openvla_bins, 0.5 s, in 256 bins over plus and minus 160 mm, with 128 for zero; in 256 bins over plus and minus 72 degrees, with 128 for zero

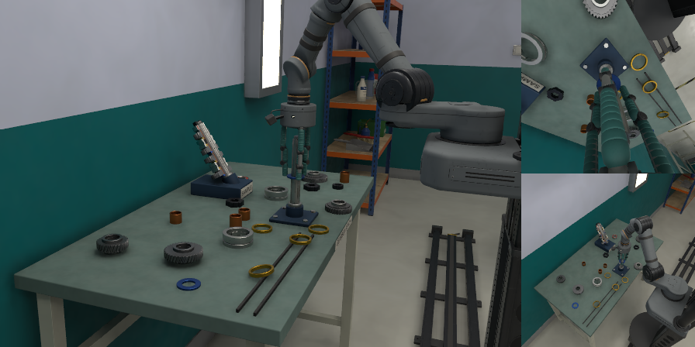R 102 -3 1511, -2 97 25, 94 10 -32, 49. Base. Camera 516, 2 -97 -25

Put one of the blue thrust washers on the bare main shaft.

128 145 133 128 128 128 130 128 128 128
